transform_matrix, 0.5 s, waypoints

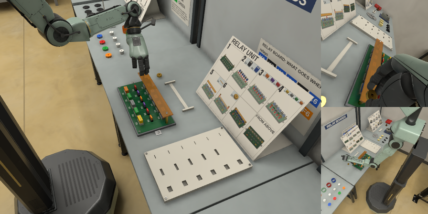R 548 20 91, 0 0 -100, -22 -97 0, 19, tips 19 36 149, 32 74 150, 8 75 150, -13 51 68. Base. Camera 228 -876 784, 30 64 -71, 91 -42 -1
matrix: 0.975 -0.223 0.001 0.548 -0.223 -0.975 0.002 0.020 0.001 -0.002 -1.000 0.091; gripper: 0.019; thumb: 0.019 0.036 0.149; index: 0.032 0.074 0.150; middle: 0.008 0.075 0.150; ring: -0.013 0.051 0.068
base: 0.000 0.000 0.000

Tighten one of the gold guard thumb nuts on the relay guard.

matrix: 0.939 0.344 0.002 0.547 0.344 -0.939 -0.002 0.021 0.001 0.002 -1.000 0.093; gripper: 0.028; thumb: 0.019 0.032 0.149; index: 0.032 0.079 0.150; middle: 0.008 0.081 0.150
